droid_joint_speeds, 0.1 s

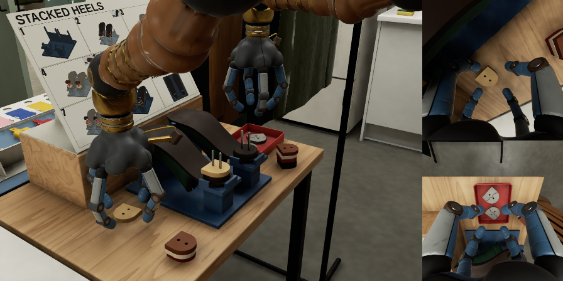R joints 11 0 19 87 0 -87 -160, 478 -466 124, 0 0 -100, -64 77 0, 59, tips 0 -39 179, 40 0 178, 0 40 179, -39 0 178. L joints -31 21 2 46 -1 -67 30, 567 -37 28, 0 1 -100, -100 -1 0, 80, tips 0 50 179, 50 0 179, 0 -50 179, -50 0 179. Torso joints 802. Camera 59 504 529, 45 -78 -44, -87 -49 -1

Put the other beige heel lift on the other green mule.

[0.00, 0.00, 0.00, 0.00, 0.00, 0.00, 0.00, 0.70, 0.000, 0.000, 0.000, 0.000, 0.000, 0.000, 0.000, 0.000, 0.000, 0.000, 0.000, 0.000, 0.01, 0.08, 0.00, -0.19, 0.00, 0.11, 0.00, 0.59, 0.000, 0.000, 0.000, 0.000, 0.000, 0.000, 0.000, 0.000, 0.000, 0.000, 0.000, 0.000, 0.000]
